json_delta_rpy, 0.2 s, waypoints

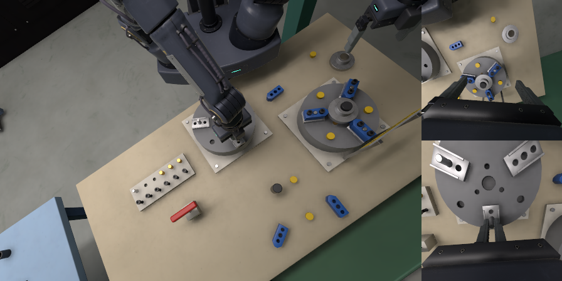R 418 12 118, 1 1 -100, -43 90 0, 11. L 302 401 293, 0 0 -100, 0 100 0, 110. Base. Camera 638 22 763, -31 -14 -94, 13 97 -19

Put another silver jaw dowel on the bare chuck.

{"right": {"position": {"x": -0.3, "y": -0.9, "z": -5.7}, "grip": 0.00}, "left": {"rotation": {"roll": 0.1, "pitch": 0.0, "yaw": 0.0}}, "base": {"forward": 0.0, "left": 0.1, "turn_left": 0.0}}
